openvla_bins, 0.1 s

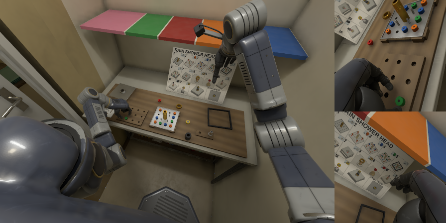R 202 -162 522, 0 61 79, 39 -73 56, 96, tips 15 -12 123, 21 106 124, 4 106 125, -13 107 122, -28 104 102. L -252 23 776, 0 61 79, -87 40 -31, 18, tips 15 -24 124, 15 -70 126, 7 -44 74, -10 -40 66, -22 -39 59. Camera 689, 0 -61 -80

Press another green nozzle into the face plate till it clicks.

128 128 128 128 128 128 255 128 128 128 128 128 128 128 128 128 128 128 128 128 128 128 128 128 128 128 128 128 47 128 128 128 128 128 128 128 128 128 128 128 128 128 128 128
